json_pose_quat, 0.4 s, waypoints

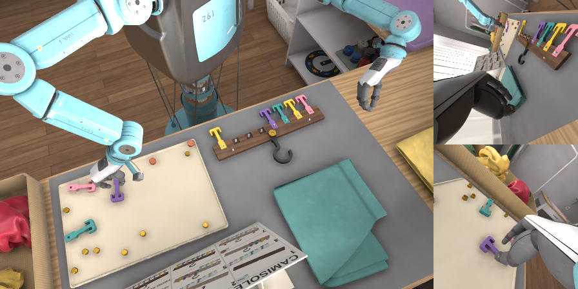R 172 -547 60, 0 0 -100, -60 -80 0, 11, tips 15 28 125, 15 65 125, 7 43 74. L 634 97 147, 44 -25 -86, 34 94 -10, 10, tips 15 -34 124, 21 -59 125, 4 -59 125. Base. Camera 651 -587 880, -34 35 -87, 77 63 -5
{"right": {"position": [0.172, -0.547, 0.060], "rotation": [0.000, -0.949, 0.315, 0.000], "gripper": 0.011, "thumb": [0.015, 0.028, 0.125], "index": [0.015, 0.065, 0.125], "middle": [0.007, 0.043, 0.074]}, "left": {"position": [0.634, 0.097, 0.147], "rotation": [0.244, 0.154, 0.953, -0.094], "gripper": 0.010, "thumb": [0.015, -0.034, 0.124], "index": [0.021, -0.059, 0.125], "middle": [0.004, -0.059, 0.125]}, "base": [0.000, 0.000, 0.000]}

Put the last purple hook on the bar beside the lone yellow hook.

{"right": {"position": [0.167, -0.550, 0.049], "rotation": [0.001, -0.937, 0.350, -0.001], "gripper": 0.012, "thumb": [0.015, 0.027, 0.124], "index": [0.015, 0.066, 0.125], "middle": [0.006, 0.043, 0.074]}}
